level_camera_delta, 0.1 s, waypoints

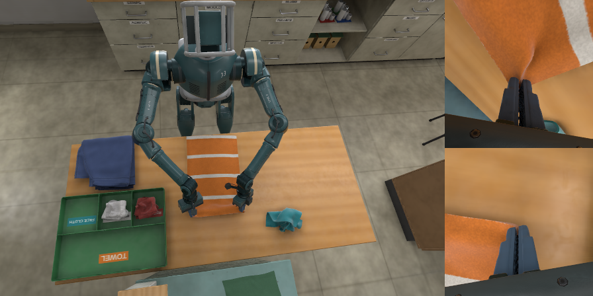R -49 1263 165, 5 89 -45, -88 -17 -45, 2. L 203 1264 194, 6 89 -45, 67 30 68, 4. Base. Camera 1323, 7 92 38, 100 -8 0

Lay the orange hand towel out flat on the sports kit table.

R500498501501500500498 L500499501501500500500 B508500501
